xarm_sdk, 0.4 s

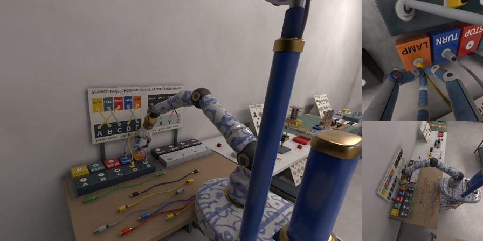R 702 158 88, 23 28 -93, 61 70 36, 4, tips 0 -6 145, 10 7 147, -10 8 147. Base. Camera -284 596 611, 76 -58 -30, -59 -81 6
arm.set_servo_cartesian([701.9, 158.5, 88.0, 158.7, -0.3, 139.2])
arm.set_gripper_position(26)
arm.move_thumb(0.0, -6.0, 145.0)
arm.move_index(10.0, 7.0, 146.8)
arm.move_middle(-9.6, 7.7, 147.4)
base.move(0.0, 0.0, 0.0)

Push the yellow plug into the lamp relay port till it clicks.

arm.set_servo_cartesian([698.3, 154.3, 71.8, 159.3, -0.5, 139.2])
arm.set_gripper_position(0)
arm.move_thumb(0.0, -3.4, 143.8)
arm.move_index(2.8, 1.3, 143.1)
arm.move_middle(-0.8, 0.6, 142.8)
base.move(0.0, 0.1, 0.0)
